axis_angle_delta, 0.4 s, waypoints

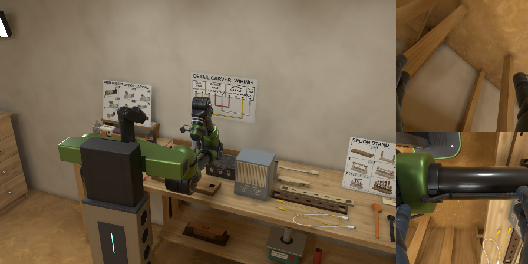R 237 -244 1223, 0 0 -100, 100 0 0, 126, tips 0 -75 146, 12 74 147, -12 74 147. L 436 408 675, 48 -7 -87, -43 85 -31, 126, tips 0 75 145, 12 -74 147, -12 -74 147. Base. Camera -1201 -700 2030, 87 27 -42, 30 -95 0

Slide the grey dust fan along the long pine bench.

right position: 0.1 -0.1 0.7; rotation: 0.05 -0.96 -0.26 0.1
left position: -9.6 1.2 4.6; rotation: 0.54 0.35 -0.76 29.3
